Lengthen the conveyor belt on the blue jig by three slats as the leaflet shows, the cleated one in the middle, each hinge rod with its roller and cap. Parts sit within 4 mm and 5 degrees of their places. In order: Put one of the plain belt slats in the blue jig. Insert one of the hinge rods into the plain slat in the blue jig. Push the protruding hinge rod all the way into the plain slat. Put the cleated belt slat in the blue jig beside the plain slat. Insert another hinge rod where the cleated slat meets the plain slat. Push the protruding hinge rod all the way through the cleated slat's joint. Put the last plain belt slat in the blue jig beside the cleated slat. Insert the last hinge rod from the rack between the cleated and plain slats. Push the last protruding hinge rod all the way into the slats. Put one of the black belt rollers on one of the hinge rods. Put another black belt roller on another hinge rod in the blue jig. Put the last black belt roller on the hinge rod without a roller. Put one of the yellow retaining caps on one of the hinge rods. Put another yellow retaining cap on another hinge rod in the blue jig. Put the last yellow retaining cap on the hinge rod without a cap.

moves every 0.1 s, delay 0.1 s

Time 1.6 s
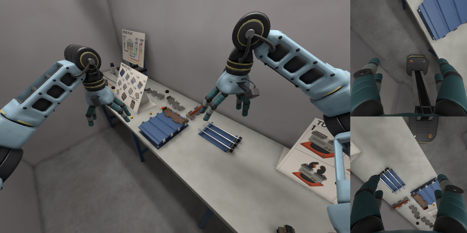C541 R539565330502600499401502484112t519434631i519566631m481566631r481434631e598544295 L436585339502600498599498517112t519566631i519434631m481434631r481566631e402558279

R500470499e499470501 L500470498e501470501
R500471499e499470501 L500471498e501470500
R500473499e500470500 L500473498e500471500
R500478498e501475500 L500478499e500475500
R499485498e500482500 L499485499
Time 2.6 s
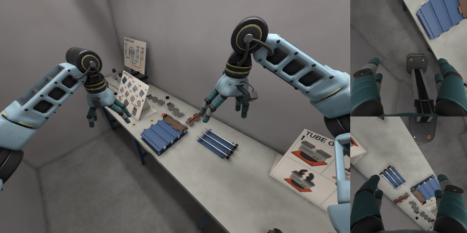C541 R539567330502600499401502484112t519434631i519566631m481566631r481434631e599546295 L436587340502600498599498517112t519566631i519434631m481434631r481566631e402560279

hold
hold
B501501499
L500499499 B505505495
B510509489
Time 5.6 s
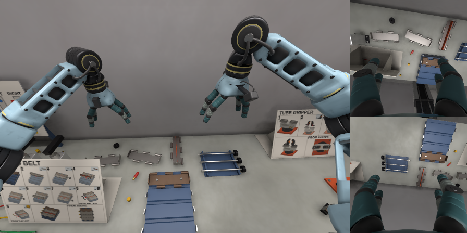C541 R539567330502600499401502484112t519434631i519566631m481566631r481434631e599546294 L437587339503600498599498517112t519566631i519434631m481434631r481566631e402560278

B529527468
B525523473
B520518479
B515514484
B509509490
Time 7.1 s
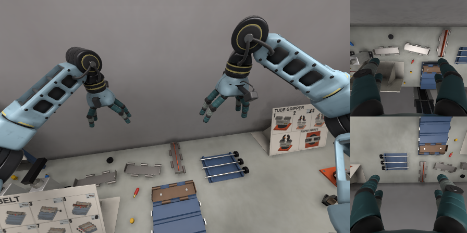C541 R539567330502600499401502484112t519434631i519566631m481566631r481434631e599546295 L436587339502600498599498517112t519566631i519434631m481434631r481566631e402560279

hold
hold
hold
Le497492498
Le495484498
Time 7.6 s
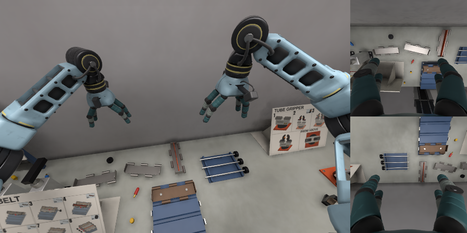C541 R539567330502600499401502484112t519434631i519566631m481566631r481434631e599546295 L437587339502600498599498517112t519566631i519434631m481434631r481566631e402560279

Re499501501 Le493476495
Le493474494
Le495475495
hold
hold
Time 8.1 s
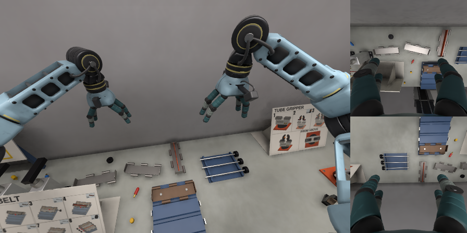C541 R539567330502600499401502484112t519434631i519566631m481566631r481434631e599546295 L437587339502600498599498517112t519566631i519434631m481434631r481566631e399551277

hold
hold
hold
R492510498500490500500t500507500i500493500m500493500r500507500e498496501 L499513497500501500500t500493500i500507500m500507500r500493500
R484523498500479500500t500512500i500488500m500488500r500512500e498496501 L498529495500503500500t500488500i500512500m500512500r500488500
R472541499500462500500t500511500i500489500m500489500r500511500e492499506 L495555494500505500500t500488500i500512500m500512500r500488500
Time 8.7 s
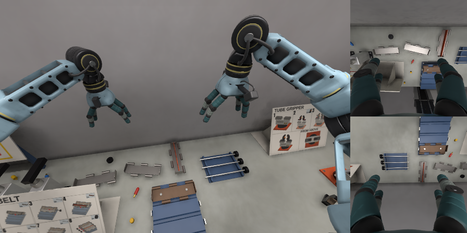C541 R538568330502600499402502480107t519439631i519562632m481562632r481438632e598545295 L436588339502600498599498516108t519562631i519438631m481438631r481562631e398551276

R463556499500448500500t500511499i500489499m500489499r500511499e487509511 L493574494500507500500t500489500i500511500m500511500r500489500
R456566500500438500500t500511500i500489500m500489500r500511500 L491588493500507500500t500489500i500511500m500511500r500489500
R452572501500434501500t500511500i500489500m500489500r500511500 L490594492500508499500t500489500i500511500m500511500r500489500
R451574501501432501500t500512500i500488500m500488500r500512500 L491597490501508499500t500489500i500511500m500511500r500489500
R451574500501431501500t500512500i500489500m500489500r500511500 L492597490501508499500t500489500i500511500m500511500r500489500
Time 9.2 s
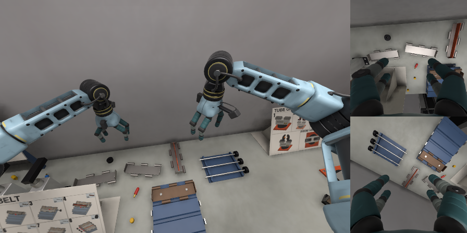C541 R524590330503600500438502421071t519457631i519545631m481545631r481455631e591551301 L434618337502600497600498508072t519543631i519455631m481455631r481545631e394564273

R450574500501431501500t500512500i500489500m500489500r500511500 L492595489501508500500t500488500i500511500m500511500r500489500
R449574500500431501500t500512500i500488500m500488500r500512500 L492592489501508500500t500488500i500511500m500511500r500489500
R448574500500431501500t500512500i500488500m500488500r500512500 L493584490501508500500t500488500i500512500m500512500r500488500
R449574500501430502500t500512500i500488500m500488500r500512500 L494574492501506500500t500487500i500512500m500512500r500488500
R450575500501430502500t500506500i500487500m500487500r500513500 L496557494501504500500t500492500i500513500m500513500r500487500
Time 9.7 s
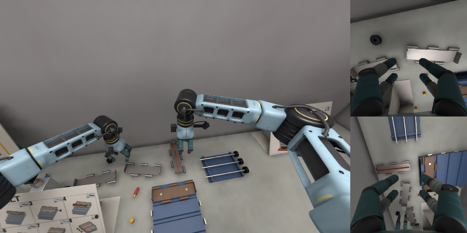C541 R505619331502600501524501403035t519476631i519528632m481528632r481472632e575563308 L430653334502600497600498497037t519524631i519471632m481471632r481529632e396577270

R451575499501431502500t500506500i500494500m500494500r500506500 L498540496t500494500i500508500m500508500r500492500
R451575499501431502500i500494500m500494500r500506500 L499523497i500506499m500506499r500494499
R453574498501433502500t500504499i500495498m500495498r500505498 Lt500496499i500504499m500504499r500496499
R458568499502441502500t500508497i500487495m500487495r500513495 Lt500493497i500510496m500510496r500490496
R465560499502451501500t500501500i500498500m500498500r500502500 Lt500497499i500503499m500503499r500497499
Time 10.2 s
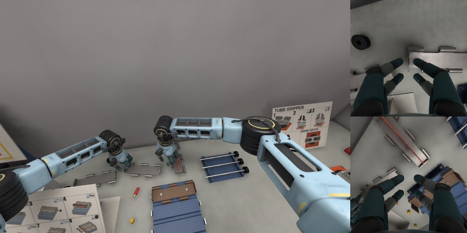C541 R486647331499600500591500459015t519485631i519516631m481516631r481484631e554575307 L430666333502600498600497495016t519515631i519483631m481483631r481517631e398582270

R478545500502467501500t500498501 Lt500496499i500506498m500506498r500494498
R489532500 Lt500504502i500498502m500498502r500502502
R497519500 Lt500504501i500497502m500497502
R500511499 L502499499r500503502
R501505499i500501500
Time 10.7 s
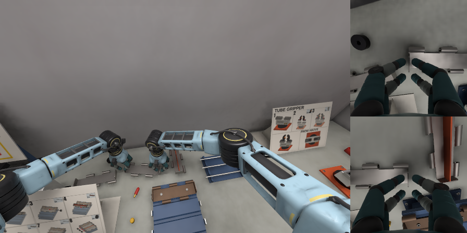C541 R479663332499600500600501494014t519485631i519515631m481515631r481485631e545581304 L430666333502600498600497495014t519515631i519485631m481485631r481514631e398582270

Lr500501500
hold
hold
hold
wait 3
R502499498 L502498498
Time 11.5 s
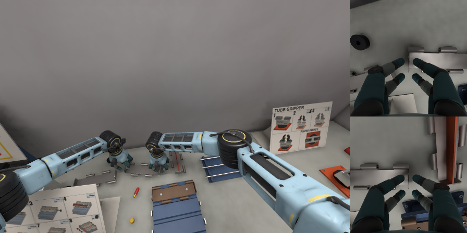C541 R479664332498600501600502494015t519485631i519516631m481515631r481485631e545581304 L430666333502600498600497495015t519516631i519484631m481484631r481515631e398582270

hold
hold
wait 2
R501505499 L501505500
R501511499 L501510500
R502515499 L501514500
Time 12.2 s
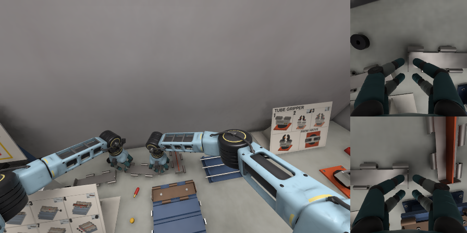C541 R479664332498600501600502494015t519485631i519516631m481515631r481485631e545582304 L430667333503600498600497495015t519516631i519484631m481484631r481515631e399582270

R502515498 L501515499
R501512499 L501512498
R501509499t500505500i500495500m500495500r500505500 L501509498501501501500t500496500i500505500m500505500r500495500
R501506499 L501505499
Rt500505500i500495500m500495500r500505500 L500503499t500496500i500505500m500505500r500495500
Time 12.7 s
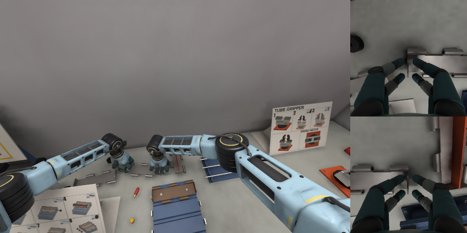C541 R479669332498600501600502494010t519487631i519514631m481513631r481487631e543584303 L430672333502600498600498494011t519514631i519486631m481486631r481513631e400584270

Rt500505500i500495500m500495500r500505500 L501502499500500500500t500496500i500505500m500505500r500495500
Rt500505500i500495500m500495500r500505500 Lt500496500i500505500m500505500r500495500
R502500499t500500499i500495500m500495500r500500499 L501500499t500496500i500505500m500505500r500495500
Rt500504498i500495498m500494498r500506498 L501499499t500496500i500501500m500501500r500500499
Rt500513494i500483491m500482490r500519490 Lt500496499i500507497m500507497r500493497
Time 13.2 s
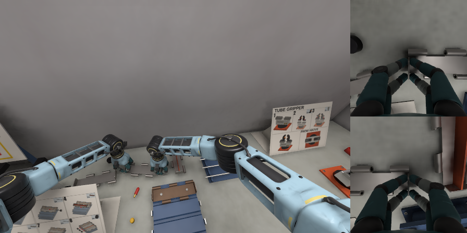C541 R480670332498600501600502494001t519491631i519508631m481507632r481491631e543585303 L430673333502600498600498494000t519508631i519492632m481492632r481508632e401584271

Rt500521489i500473482m500473481r500530481 Lt500489494i500520489m500520489r500480489
Rt500523487i500470479m500470478r500533478 Lt500481489i500531480m500531480r500470481
Rt500522487r500532478 Lt500480487i500532477m500532477r500468478
R502497499 L501497499i500531478m500531478
R502487499t500521488 L501487498
R505474497 L504473496
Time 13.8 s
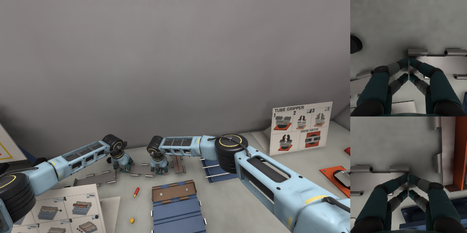C541 R480670331498600501600502494000t519493630i519506630m481506630r481493630e544584302 L430672333502600498600498494000t519507630i519494631m481494631r481507631e401584270

R517458491500498501500 L517457487500499500500
R533447483500497501500 L533446477500497500500
R549445474500495500500e566466513 L549444465500496500500
R560448467500495500500 L560448455500495500500
R565459459499494499500 L566459447500494500500
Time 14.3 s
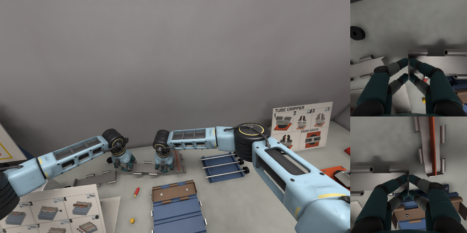C541 R491652326497600502600503498000t519493630i519506630m481506631r481493630e562574307 L442655325502600499600498498000t519507630i519494631m481494631r481507631e395578268

R567471453499493499500 L567471439499493500500
R566484446498492499500 L566482432499492500500
R563493440498491499500 L564489427499492499500
R558497437498491499500 L559495422499491499500
R551500436499491499500 L553499420499491499500
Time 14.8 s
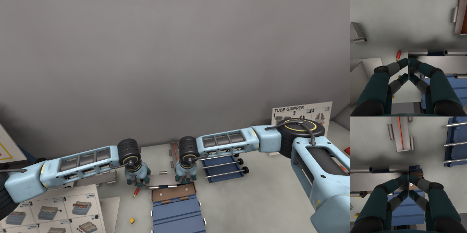C541 R515646306497600502600502509000t519493630i519506630m481506631r481493630e588569301 L466648300502600499600498509000t519507630i519494631m481494631r481507631e397580270

R539506441499492500500 L540506428499492499500
R526512450499493500500 L528512440499494499500
R515516466 L515515460499496499500e508514498
R506515481 L506516477e505509498
R502512492499499499500 L502512490500499500500e502504499
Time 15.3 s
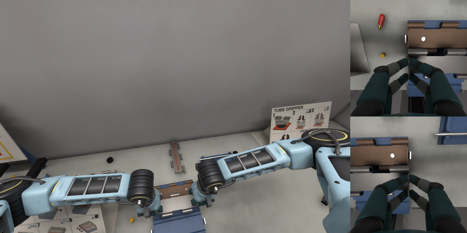C541 R526650290497600501599503517000t519493630i519506630m481506630r481493630e597571295 L477652280502600499599498517000t519507630i519494631m481494631r481507631e401587270

R501508497 L500508496
L500504498
hold
hold
hold
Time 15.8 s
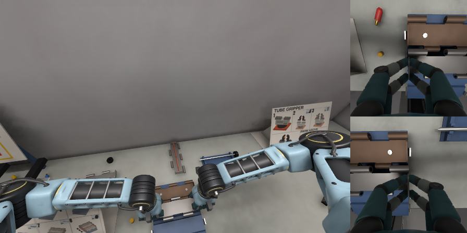C541 R526652289498600501598502517000t519493630i519506630m481506630r481493630e597572295 L477654279502600499598498517000t519507630i519494631m481494631r481507631e402588270

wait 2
R499500499 L499501498500500499500
R499501498500500499500 L498503498
R498502498500500498500 L498505498500500498500
R498503498 L497506498
R498504499500500498500 L497507498501500498500
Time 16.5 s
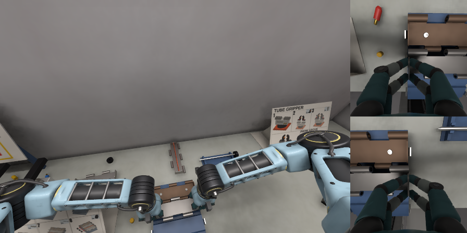C541 R526653289499600501598501517000t519493630i519506630m481506630r481493630e596573296 L477656279504600498598497517000t519507630i519494631m481494631r481507631e401588269

R499505499 L498507499
R500506500 L499507499
R501506500 L500507500
R501506499 L500507500
R500507499 L499507500
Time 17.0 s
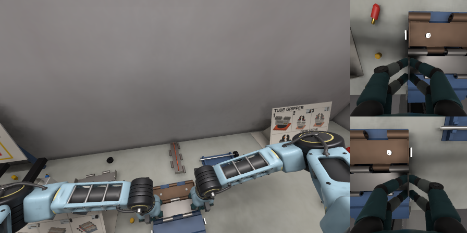C541 R525655289500600501598500517000t519493630i519506630m481506630r481493630e595574296 L477659279505600499598496517000t519507630i519494631m481494631r481507631e401589268

R499507499m500469478r500530479 L499507499t500481489r500468477
R499506499 L499506499
R500504499 L500504499
L500503499
R500499499 L500499499
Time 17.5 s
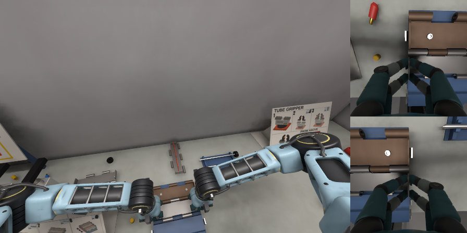C541 R525658289500600501599500517000t519493630i519506630m481506630r481493630e594575296 L477661279505600499598496517000t519507630i519494631m481494631r481507630e401590268

R500498498 L500499498
hold
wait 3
Rt500516491i500475484m500474483r500525484 L500498498500500499500t500485492i500526484m500526484r500473483
Rt500506497i500490495m500489495r500510495 Lt500494497i500511495m500510495r500489495
R501498499t500499500i500501500m500501500r500499500 Lt500501500i500499500m500499500r500501500
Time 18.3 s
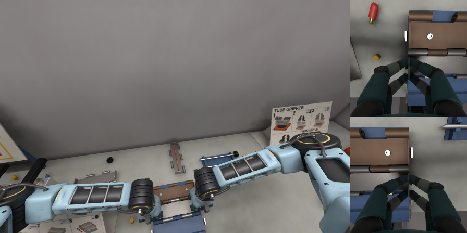C541 R525658289500600501599500517000t519493630i519506630m481506631r481493631e594575296 L477661279505600499598495517000t519507630i519494631m481494631r481507631e401590267

R501496499t500497500i500503500m500503500r500497500 L500496498t500503500i500497500m500497500r500503500
R501491499t500496500i500505500m500505500r500496500 L500491498t500504500i500495500m500496500r500504500
R501485499t500494500i500507500m500507500r500494500 L500485498t500506500i500493499m500493499r500506499
R500480500 L500481499i500494500m500494500r500505500
R500479500r500497500 L499480499t500502501
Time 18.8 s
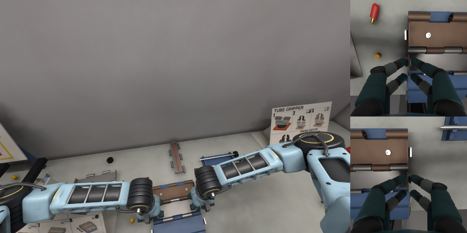C541 R526654289500600501599500517011t519486631i519513631m481513631r481486631e595573296 L477657279506600499598495517012t519514630i519487631m481487631r481514631e400589268

R499484500 L499484499
hold
L500496499
R500498499 Lt500501500
hold
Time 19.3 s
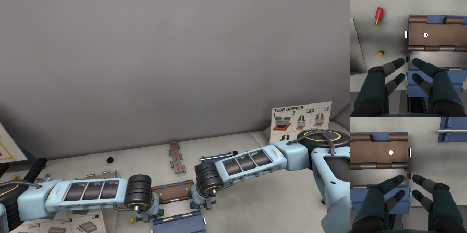C541 R526650290500600501599500517014t519485631i519515631m481515631r481485631e596572296 L477653279505600499598495517014t519515631i519485631m481485631r481515631e400587268

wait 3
R499500499 L499500499
hold
hold
R499500499 L499500499
hold
hold
R508501508501507500500m500501500r500499500
R518502519501515500500
R532504537501527500500
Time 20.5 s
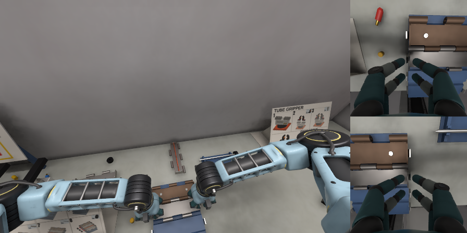C541 R527650292500600501599500512014t519485631i519515631m481516631r481485631e598571295 L477653279506600499598495517014t519515631i519485631m481485631r481515631e399587268

R544506551501537500500
R552508561501544500500
R556508567501548500500
R557508569502549501500
R557507570502550501500
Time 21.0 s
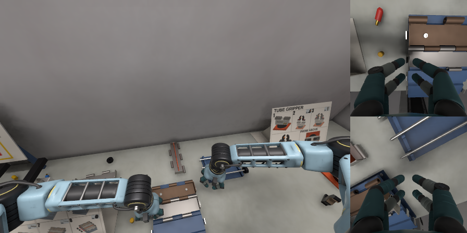C541 R545653314500600501591500459014t519485631i519515631m481516631r481484631e608568286 L476653279505600499598495517014t519515631i519485631m481485631r481515631e399587268

R558507570502550500500e504494497
R558508571502550500500e497498504
R557507571502549500500
R555508568502548500500
R549511559501542500500
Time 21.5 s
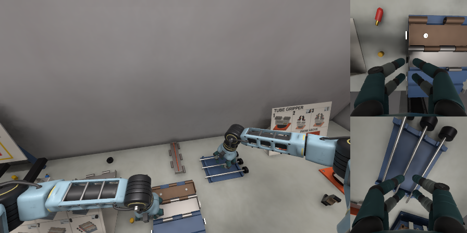C541 R567657341500600502547501412014t519485631i519515631m481516631r481484631e607568286 L476654279505600499598495517014t519515631i519485631m481485631r481515631e399587268

R540514547501535500500
R526516531501523500500
R513515516502513499500
R504512506
R499508500
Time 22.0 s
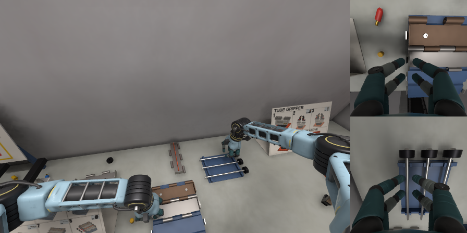C541 R577663353501600502516502401014t519485631i519515631m481516631r481484631e602572291 L476654279505600499598495517014t519515631i519485631m481485631r481515631e399587268

hold
hold
R499500499
R499500499500500500500
hold
R499499499
